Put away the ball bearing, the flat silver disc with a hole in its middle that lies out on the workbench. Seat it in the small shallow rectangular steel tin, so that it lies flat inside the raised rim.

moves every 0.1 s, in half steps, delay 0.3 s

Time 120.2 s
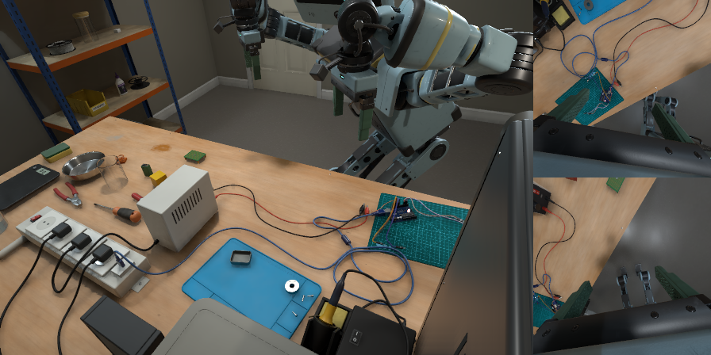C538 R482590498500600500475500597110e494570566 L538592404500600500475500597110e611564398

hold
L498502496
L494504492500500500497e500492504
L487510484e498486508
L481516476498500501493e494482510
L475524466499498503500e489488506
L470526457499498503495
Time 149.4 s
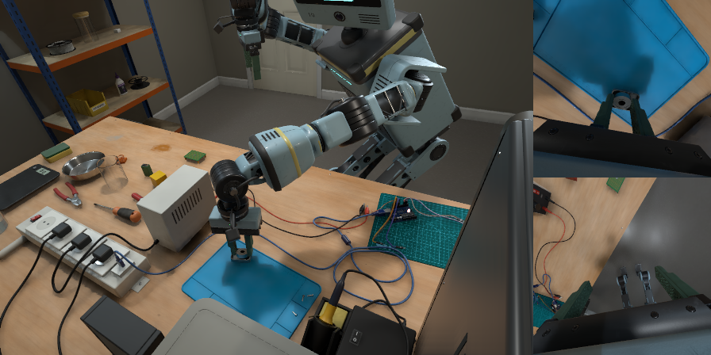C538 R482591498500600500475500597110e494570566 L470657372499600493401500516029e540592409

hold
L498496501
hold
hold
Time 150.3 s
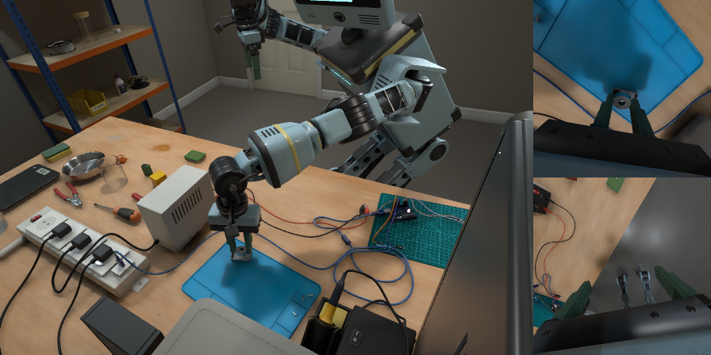C538 R482590498500600500475500597110e494570565 L470655372499600493401500516029e540591409

L500500500500516500500
L500500500500520500500
L500500500500522500500
L500500500500524500500
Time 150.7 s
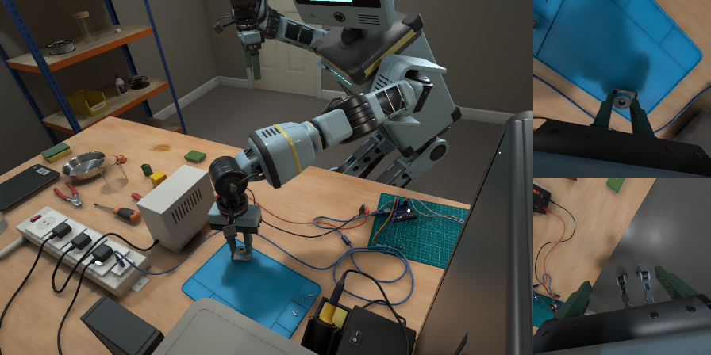C538 R482590498500600500475500597110e494570565 L470655372498600493403500523029e540591409

L500500500500528500500
L500500500500530500500
L500500500500532500500
L498500501500534500500
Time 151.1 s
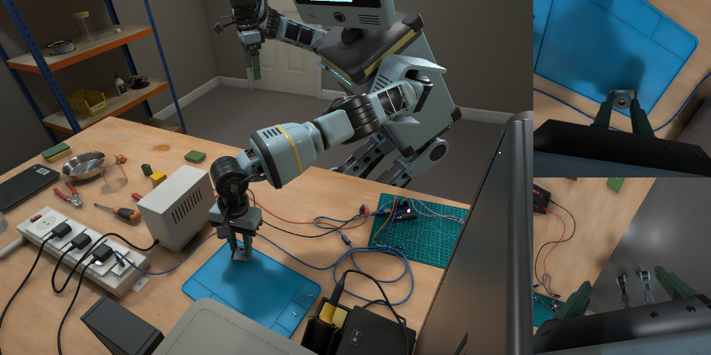C538 R482590498500600500475500597110e494570565 L470655372497600493408500540029e541591408

L499500503500536500500
L499500503500536500500
L498500501500538500500
L497500499500538500500
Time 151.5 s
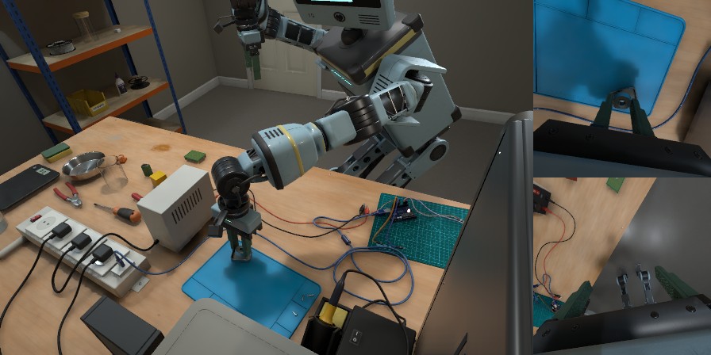C538 R482590498500600500475500597110e494570565 L470655372496600494421500562029e542591407

L499502498500538500500
L500502500500538500500
L501502502500538500500
L499500503500536500500
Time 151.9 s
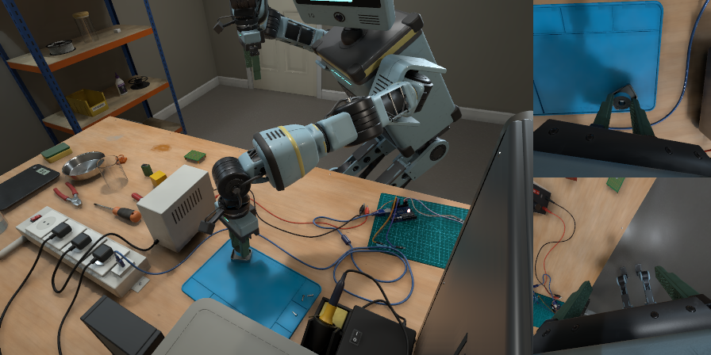C538 R482590498500600500475500597110e494570565 L469655373494600496442500581029e543591407

L498500501500534500500
L500502500500534500500
L500502500500534500500
L500500500500532500500
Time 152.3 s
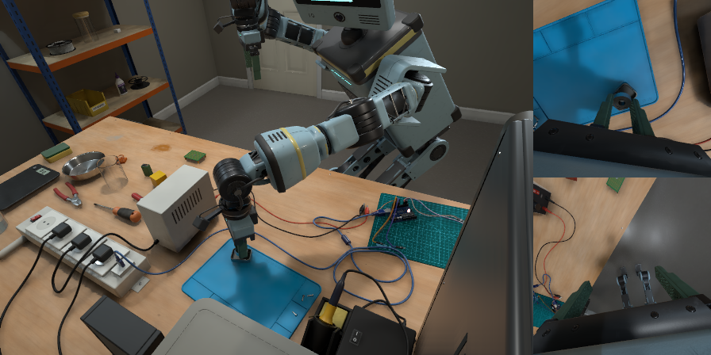C538 R482590498500600500475500597110e494570565 L469655373493600497467500594029e543592406

L498500501500528500500
L498502501500526500500
L498502501500524500500
L498502501500520500500
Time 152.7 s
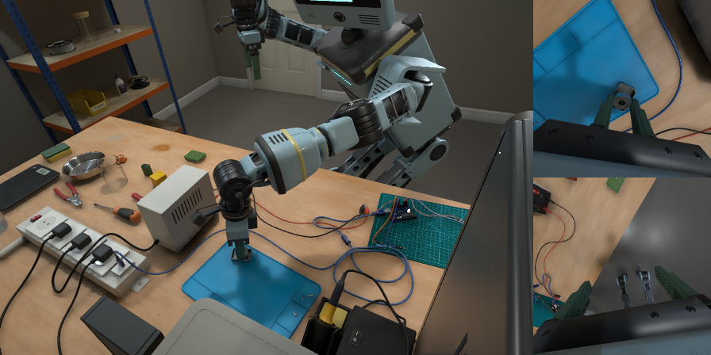C538 R482590498500600500475500597110e494570565 L469655373493600499492500600029e543593406

L498500501500516500500
L500500500500514500500
L500500500500510500500
L500500500500506500500
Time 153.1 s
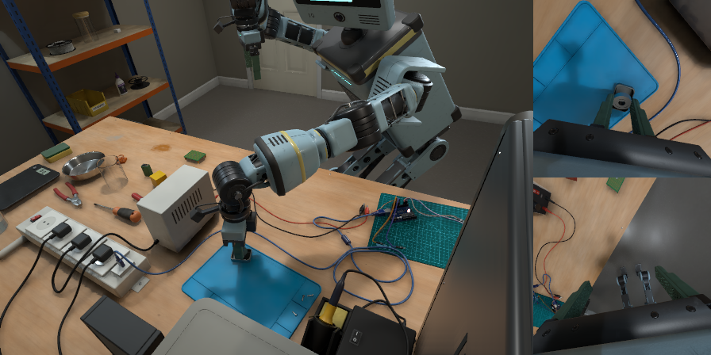C538 R482590498500600500475500597110e494570565 L469656373493600500507500600029e542594406

L500500500
hold
hold
hold
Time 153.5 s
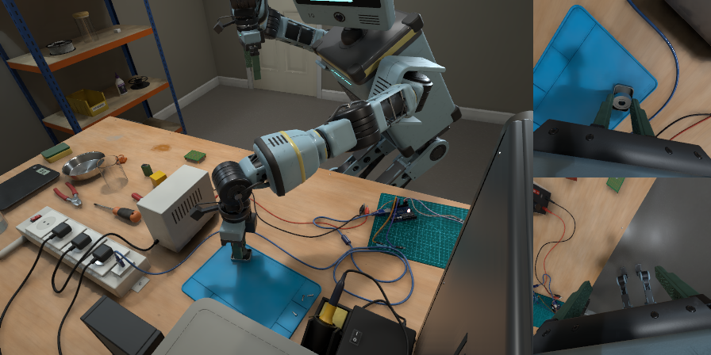C538 R482590498500600500475500597110e494570565 L469656373493600501515500599029e542595406

L500502500
hold
L500504500
L500504500
hold
L500502500
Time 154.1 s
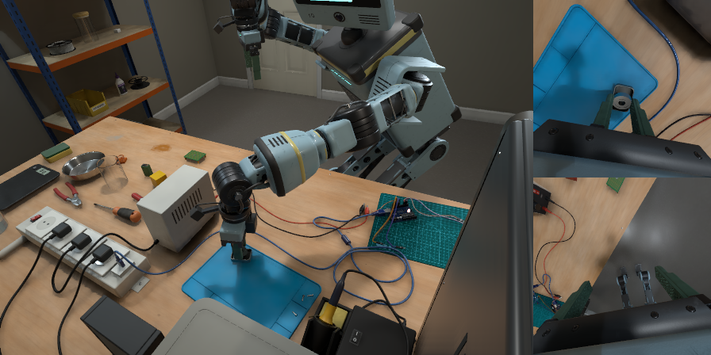C538 R482590498500600500475500597110e494570565 L469656373493600501515500599029e542595406

L500504500
hold
hold
L500502500
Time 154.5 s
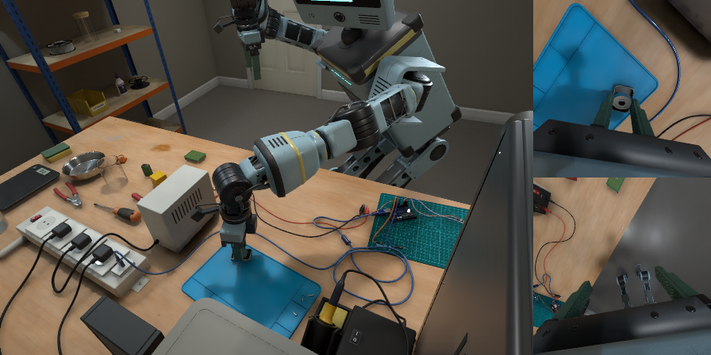C538 R482590498500600500475500597110e494570565 L469657373493600501515500599029e542595406

hold
hold
L500500500
L500502500
hold
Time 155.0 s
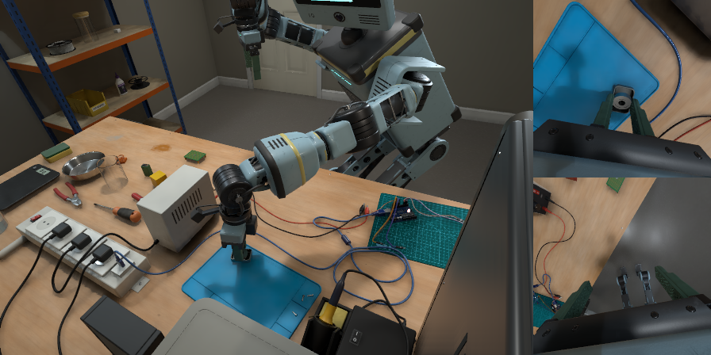C538 R482590498500600500475500597110e494570565 L469658373493600501515500599029e542596406

L498502501
L498502501
hold
L502502499
hold
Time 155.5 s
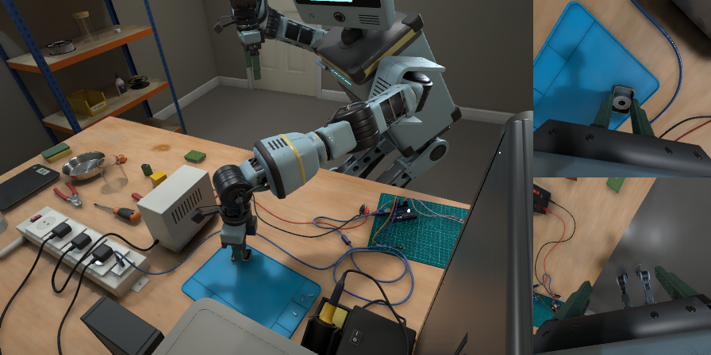C538 R482590498500600500475500597110e494570565 L469658373493600501515500599029e542596406

L500502500
L500502500
L500504500
hold
